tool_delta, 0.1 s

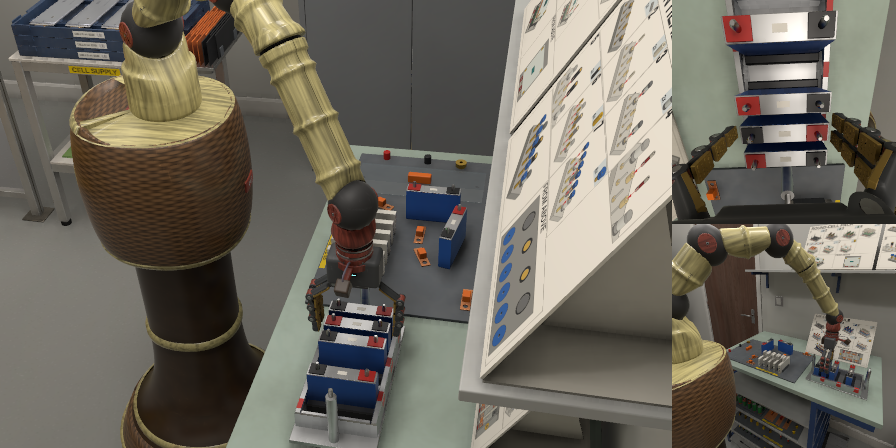R -9 1056 1103, 0 100 0, -97 0 22, 132. Base. Camera 1136, -3 59 80, 100 4 0

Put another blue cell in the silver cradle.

R501500493
